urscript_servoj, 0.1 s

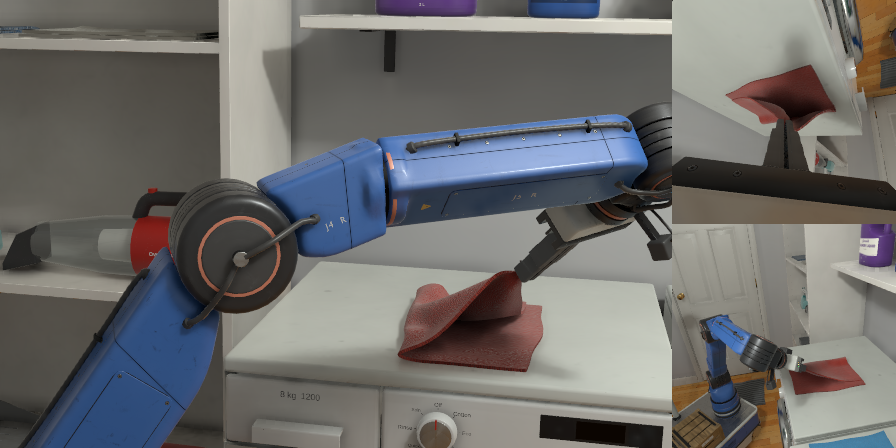R joints 108 29 57 48 106 -105, 225 -831 980, 75 -1 -66, -7 99 -9, 2. Camera -742 82 1319, 83 -52 -21, -53 -85 1
servoj([1.8907, 0.4987, 0.9914, 0.8373, 1.8529, -1.8378])
rq_move(250)

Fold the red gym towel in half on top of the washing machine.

servoj([1.8949, 0.4944, 1.0118, 0.8411, 1.8466, -1.8437])
rq_move(249)
